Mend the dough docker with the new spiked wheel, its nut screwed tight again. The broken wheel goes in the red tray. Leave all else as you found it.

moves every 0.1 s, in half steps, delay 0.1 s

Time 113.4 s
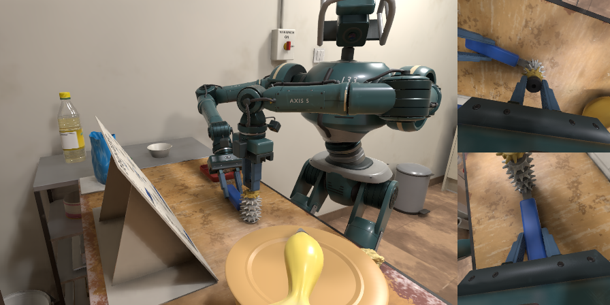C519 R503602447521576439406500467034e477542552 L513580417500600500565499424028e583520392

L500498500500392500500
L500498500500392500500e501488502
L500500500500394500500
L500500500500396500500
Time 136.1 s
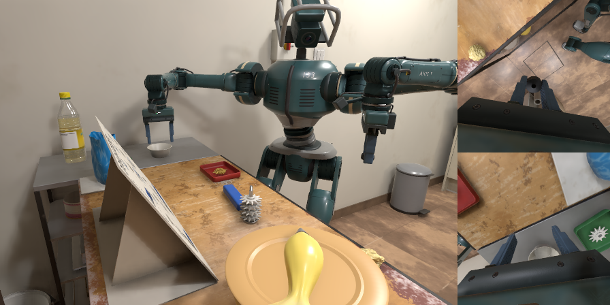C519 R432580518501600499403501476072e442528592 L587565424500600501535500594028e656516452

R428510512498514501500
R428510512498514501500
R427510510501512502500
R426510509501512502500
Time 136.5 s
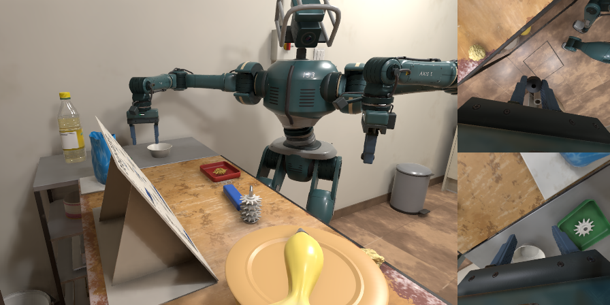C519 R415583521501600499401501486072e441529591 L587565424500600501535500594028e656516452

R429510509500512500500e498494480
R430510511500514500500
R428510512499514503500
R430512511499512503500
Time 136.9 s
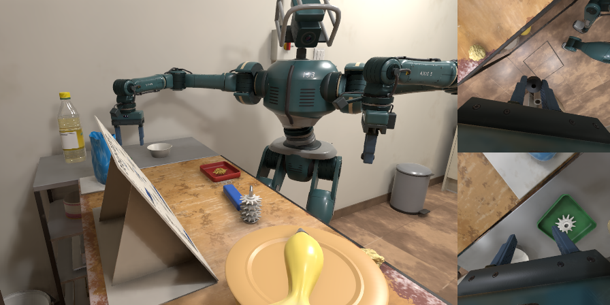C519 R402585523501600499400501495072e441528588 L587565424500600500535500594028e656516452

R434510511500512500500
R442508508500510500500
R453508507501508502500
R466506506501506502500
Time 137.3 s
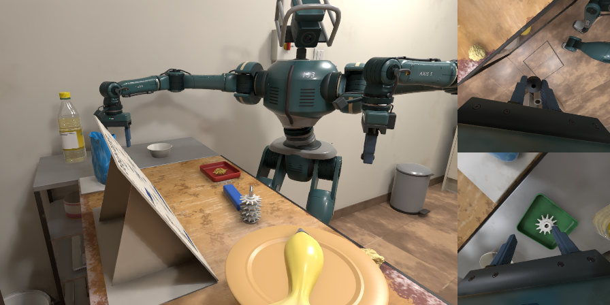C519 R389587525501600499400501502072e440529581 L587565424500600501535500594028e656516452

R477504504500506500500
R485502502
hold
hold
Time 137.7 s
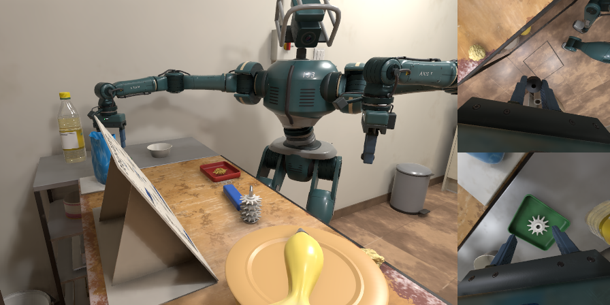C519 R384587526501600499400501506072e440529576 L587565424500600501535499594028e656516452

hold
R497502499
R496504500
R496508500
R495512503501500502500
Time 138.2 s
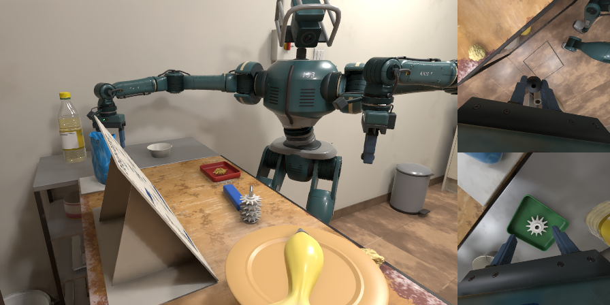C519 R384588526501600499400501506072e439529576 L587565424500600501535499594028e656516452

R491518505501502502500
R490522506
R490526506
R491526505
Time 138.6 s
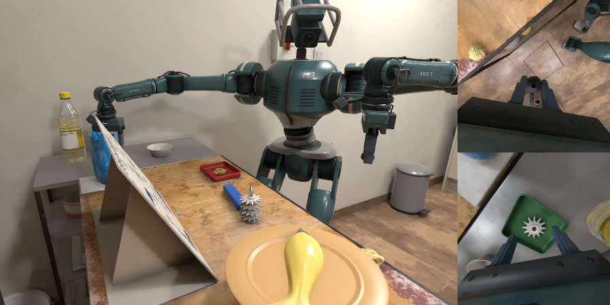C519 R382593527500600500400500507072e439531575 L587565424500600501535499594028e656516452

R496526505
R498526501
R500526500
R499526498
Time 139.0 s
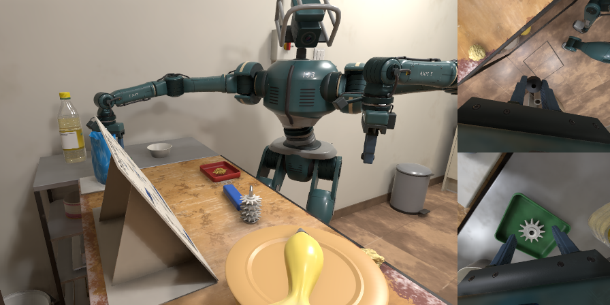C519 R381598527500600500400500506072e440533574 L587565424500600501535499594028e656516452

R499522498
R500518500
R501510502
R500506500
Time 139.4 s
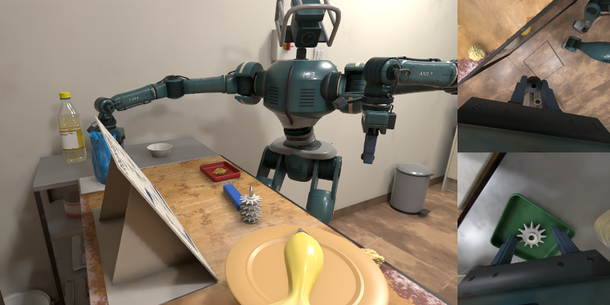C519 R381602527500600500400500506072e440535573 L587565424500600501535499594028e656516452

R500504500
hold
hold
hold
R503500501500500500495
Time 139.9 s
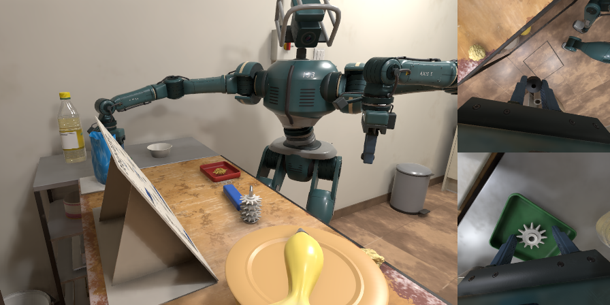C519 R381602527500600500400500506072e440535573 L587565424500600501535499594028e656516452

R504500502
R505498501500500500495
R504498500
R504500500
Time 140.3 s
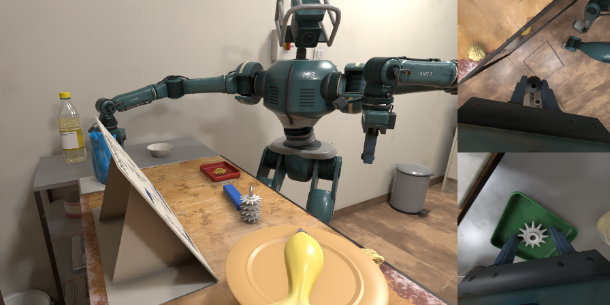C519 R382602527500600500400500506064e440534574 L587565424500600501535499594028e656516452

hold
R500500500
hold
R500500500500500500495
hold
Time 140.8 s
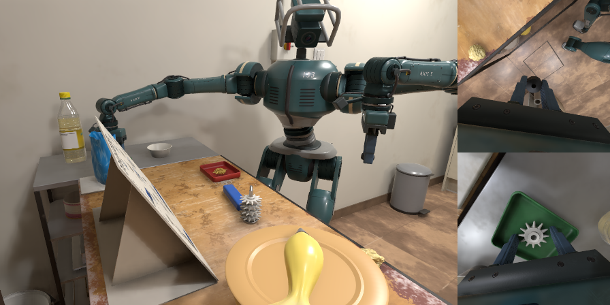C519 R382602527500600500400500506064e440534574 L587565424500600501535499594028e656516452

R500500500
R500500500500500500495
hold
R500500500500500500495
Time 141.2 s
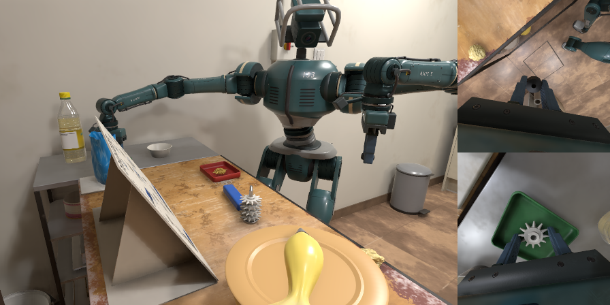C519 R382602527500600500400500507056e440534575 L587565424500600501535499594028e656516452

hold
R500500500500500500495
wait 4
R500496500
R500494500
R500488500
R500486500
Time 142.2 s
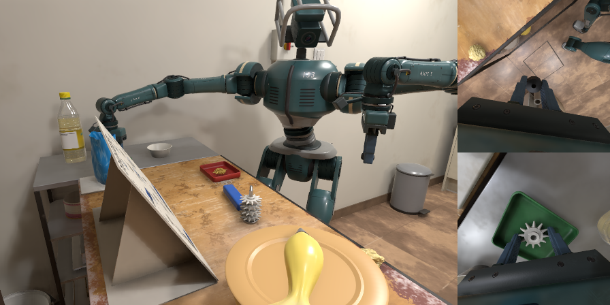C519 R382601527500600500400500507056e440534575 L587565424500600501535499594028e656516452

R500482500
R501478502
R501472502
R501468502
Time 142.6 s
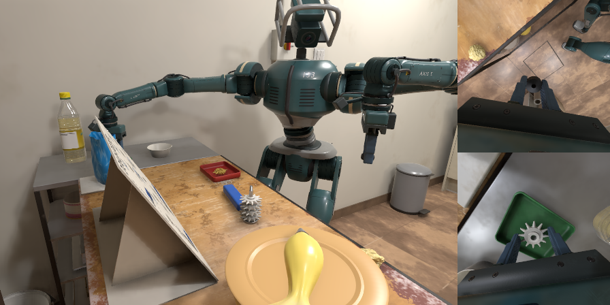C519 R382598528500600500400500506056e440533576 L587565424500600501535499594028e656516452

R503464501500498500500
R506464499
R515464498500496500500
R527466498500494500500
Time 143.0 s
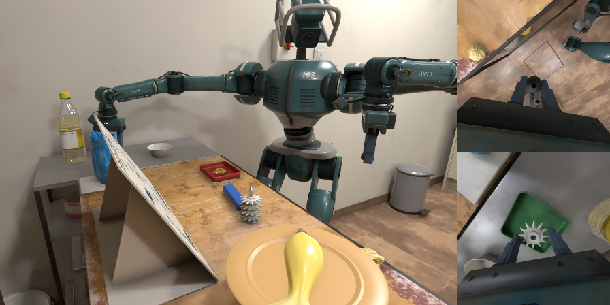C519 R383591528500600500400500506056e439531577 L587565424500600501535499594028e656516452

R543466498500492500500
R561466497499490498500
R579466493499486498500
R592468490499484498500
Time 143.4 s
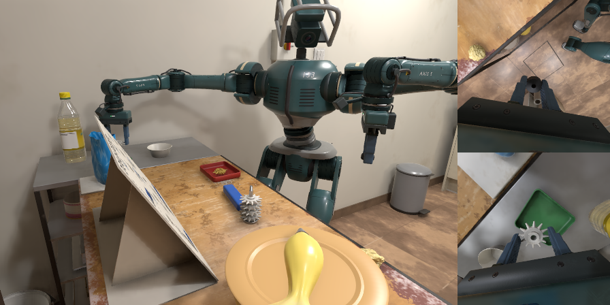C519 R393583527499600499400499499056e441528588 L587565424500600501535499594028e656516452

R600470488501484497500
R604472487501484497500e509492532
R603476486501482497500
R602480484501482497500
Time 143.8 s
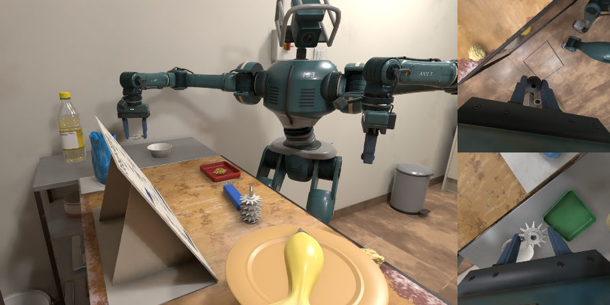C519 R414577524500600499401499487056e442527595 L587565424500600501535499594028e656516452

R595486484501484497500
R588488480500484500500
R582490477500484500500
R575490474501484497500
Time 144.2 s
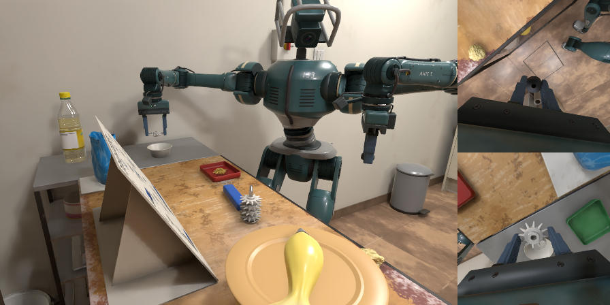C519 R431574521500600499403500477056e442527595 L587565424500600501535499594028e656516452

R573492471501484497500
R573492466499484498500e494486466
R575490463500484500500
R573488459500484500500
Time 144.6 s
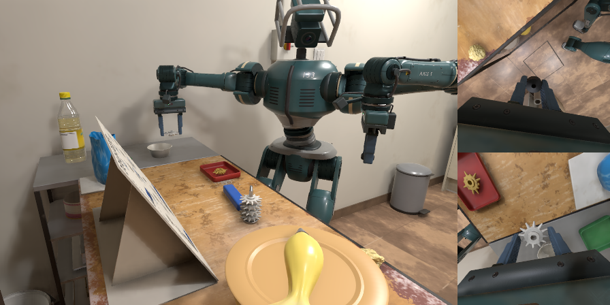C519 R449572514500600499407500464056e441524587 L587565424500600501535499594028e656516452

R571490456500484500500
R571492451499484498500
R572494448499484498500
R572498446500484500500
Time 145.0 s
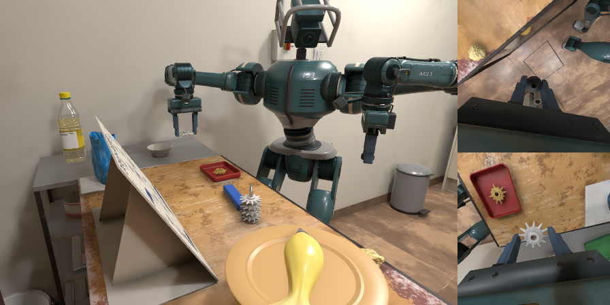C519 R462570506500600499411500455056e440522578 L587565424500600501535500594028e656516452

R572498441500482500500e509480416
R572496437500482500500
R570494433499484498500
R569494432499484498500
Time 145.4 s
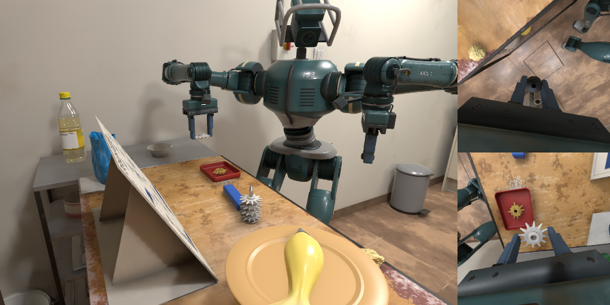C519 R479569492500600500418500443056e443518555 L587565424500600501535500594028e656515452

R567494428499482498500
R565494425498482501500
R564496423498484501500
R562496424500484500500e552488418
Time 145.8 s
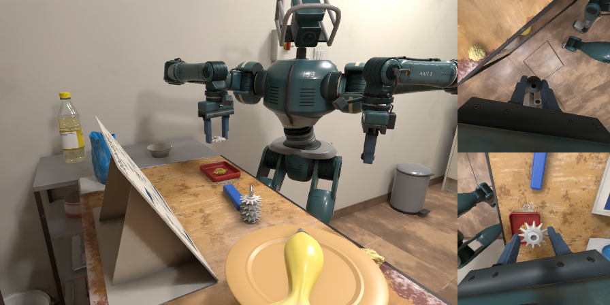C519 R492568477500600500426500433056e451517536 L587565424500600501535500594028e656515452

R558496429499484498500
R550498436497486499500
R541498443498488501500
R534500452500490500500
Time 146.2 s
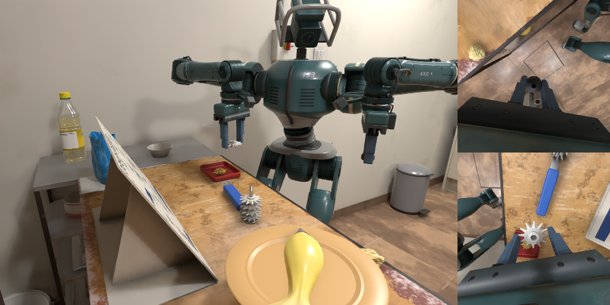C519 R504567462501600500433501426056e461516522 L587565424500600501535500594028e656516452

R528500460500492500500
R521502469498494501500
R515502477498496501500
R510502485499496498500
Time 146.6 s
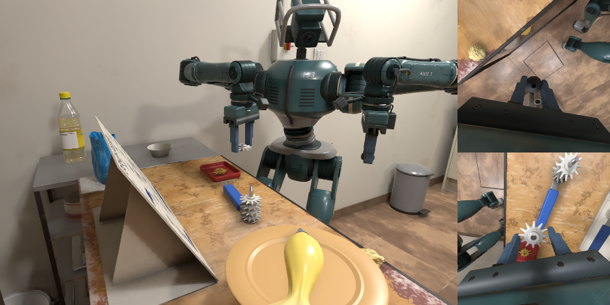C519 R509567455500600500437500422056e467516517 L587565424500600501535500594028e656516452

R504500491
hold
hold
hold
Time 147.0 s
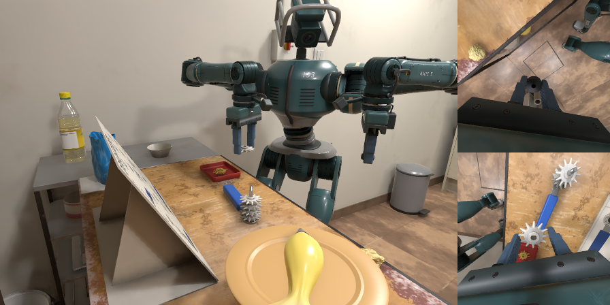C519 R510567453501600500439501421056e468516516 L587565424500600501535500594028e656516452

B501501499
B502505496
R500500500 B504510492
B506516489
B509520485
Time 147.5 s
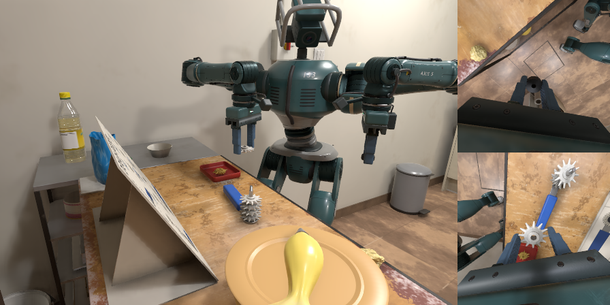C519 R510567452501600500437500422056e470516515 L587565422500600500537500593028e657516448

B511525481
B513529477
B515532475
B516534474
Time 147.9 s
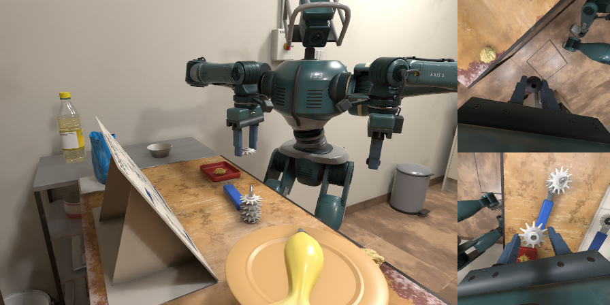C519 R511567446501600500433500426056e475516511 L586565412500600501542500591028e657516432

B516536472
B517538471
B517538471
B518538471
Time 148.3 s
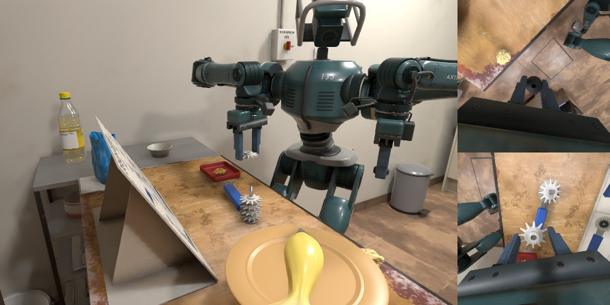C519 R512567437501600499427500432056e481516505 L584565397500600501549500587028e656516412

B517536471
B515534473
B514532475
B513528478
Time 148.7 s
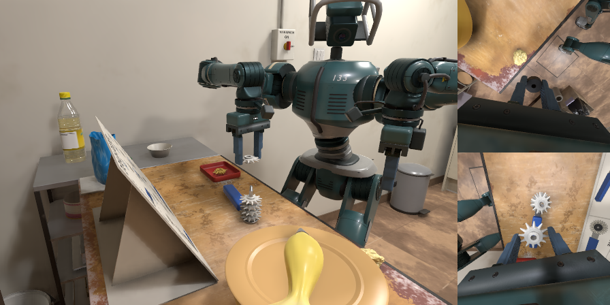C519 R512567429501600499422501438056e486516500 L580565383500600501556499583028e653516392

B512525480
B509520484
B507516488
B504511492
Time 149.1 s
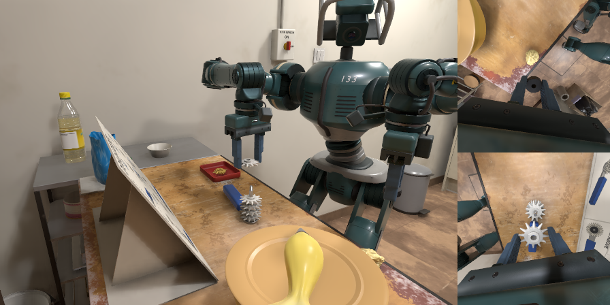C519 R511567424501600499419501442056e489516496 L577565374500600501560499580028e651516381

hold
hold
hold
hold
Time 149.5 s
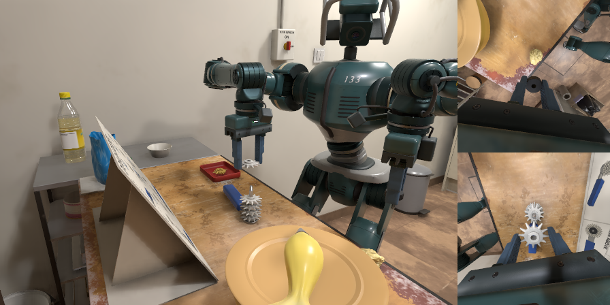C519 R511567423501600499418501443056e490516495 L576565373500600501561499579028e651516379

hold
hold
hold
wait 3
R501502497
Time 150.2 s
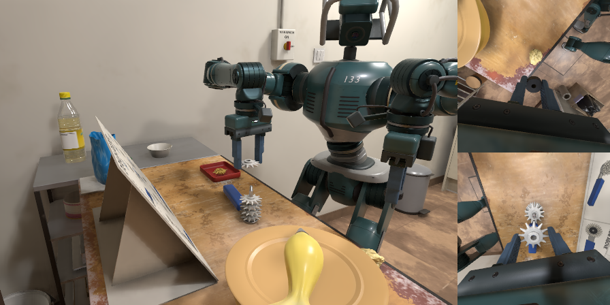C519 R511567423501600499418501443056e490516495 L576565373500600501561499579028e651516379

R501504495
R503508489
R504512486
R507516484501502502500
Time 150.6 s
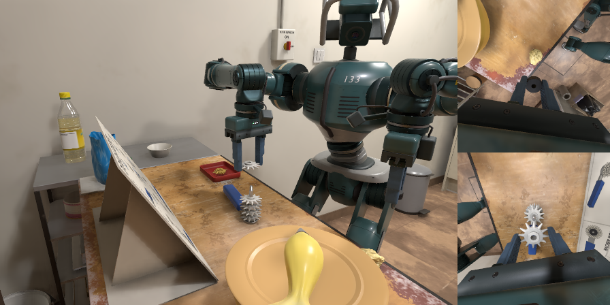C519 R512569421501600500418501443056e491517494 L576565373500600501561500579028e651516379

R506518483
R505518485
R501520490
R500520496
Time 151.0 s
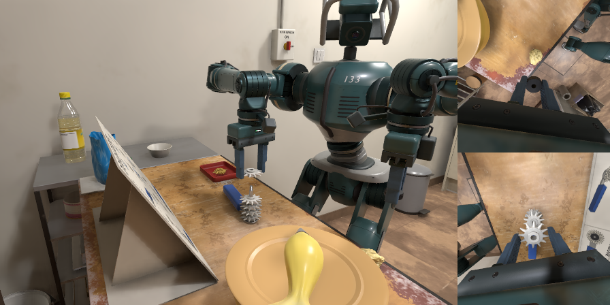C519 R512572418500600500417500444056e492518491 L576565373500600501561499579028e651516379

R501520497
R502516499
R501514502
R501510502
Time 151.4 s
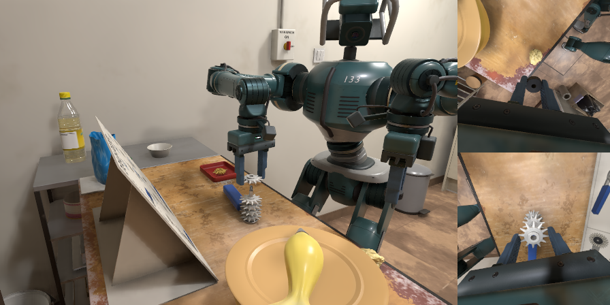C519 R513576418500600500417500444056e492521490 L576565373500600501561499579028e651516379

R500506500
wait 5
R500500500
R500502500
R500506500
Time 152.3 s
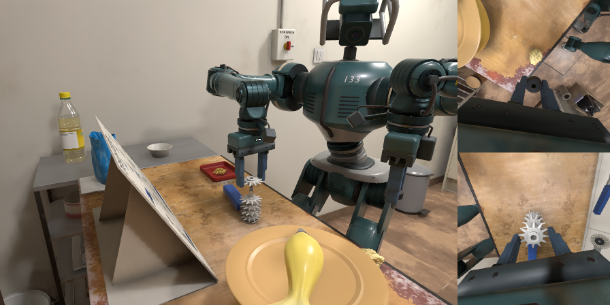C519 R513577418500600500417500444056e492521490 L576565373500600501561499579028e651516379

R500508500
R500510500
R500510500
R500510500
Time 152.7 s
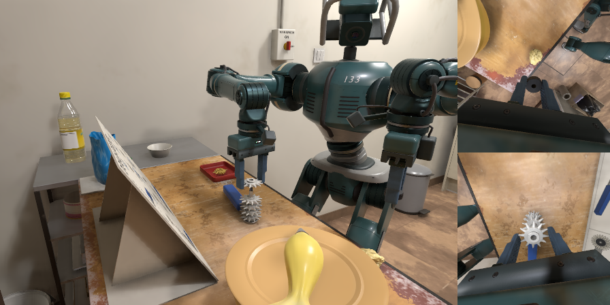C519 R513579418500600500417500444056e492522490 L576565373500600501561499579028e651516379

R500510500
R500510500
R500510500
R500510500
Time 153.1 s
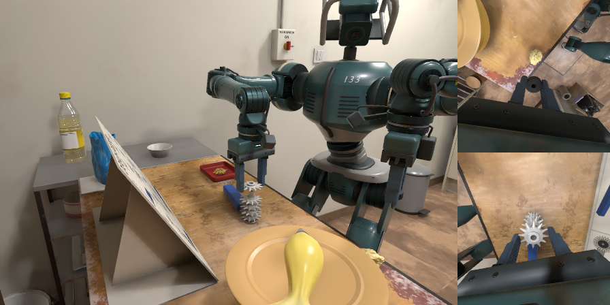C519 R513581418500600500417500444056e492523490 L576565373500600501561499579028e651516379

R500510500
R500510500
R500510500
R501510502
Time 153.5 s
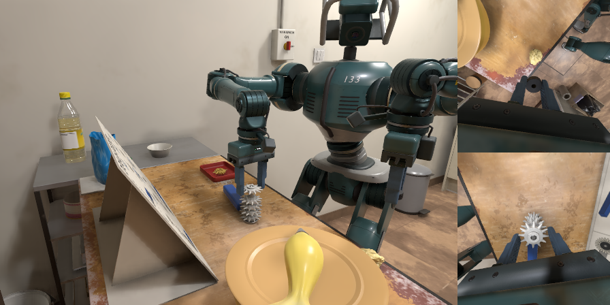C519 R513583418500600500417500444056e492524490 L576565373500600501561499579028e651516379

R501510502
R498510501
R498508501
hold
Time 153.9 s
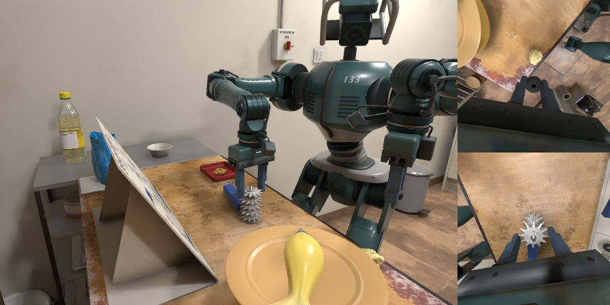C519 R513585418500600500417500444056e492525490 L576565373500600501561499579028e651516379

R500502500
R500502500
hold
hold
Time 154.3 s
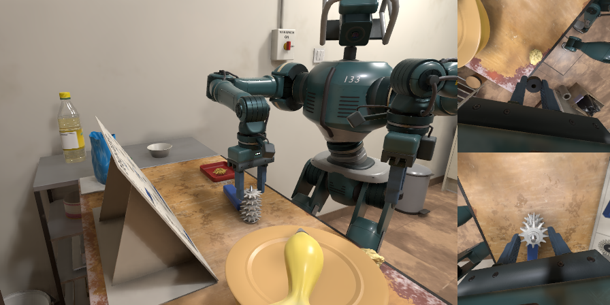C519 R513586418500600500417500444056e492526490 L576565373500600501561499579028e651516379

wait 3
R500502500
hold
hold
R500504500500500500514
R500504500500500500510
hold
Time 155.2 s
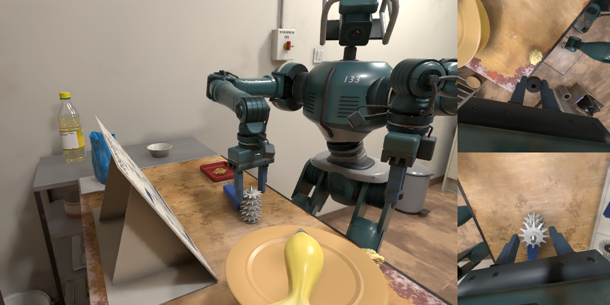C519 R513586418500600500417500444065e492526490 L576565373500600501561500579028e651516379

hold
R500496500
R500494500
R502490499
R500486500
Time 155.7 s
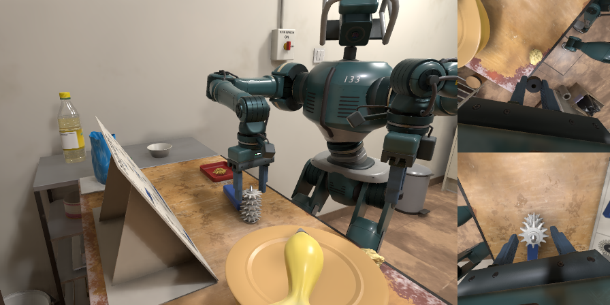C519 R513585418500600500417500444066e492525490 L576565373500600501561499579028e651516379

R499480498
R499476498500502500500
R499472498 L498500501
R499470498500502500500
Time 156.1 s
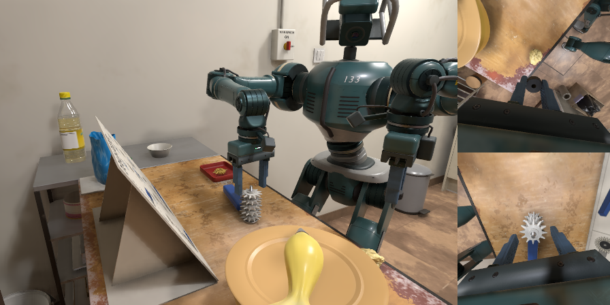C519 R513580418500600500417500444066e492523490 L576565373500600501561499579028e651516379

R499470498500502500500 L498500504
R500476500500504500500
R499484503500504500500 L497500502
R496494509497504499500 L497500502
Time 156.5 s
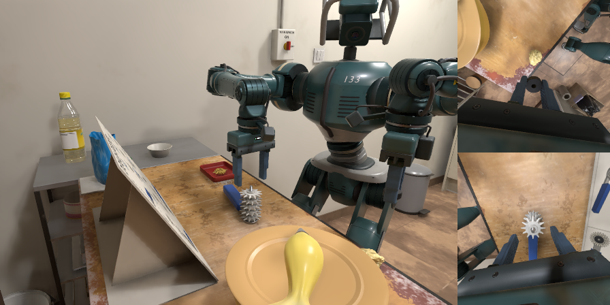C519 R512575418500600500416500446066e492521490 L576565373500600501561500579028e650515379

R493504520492506495500 L493500504
R488510535488508491500 L489500509
R484514547481510488500 L482500513
R480514556477510488500 L477502516
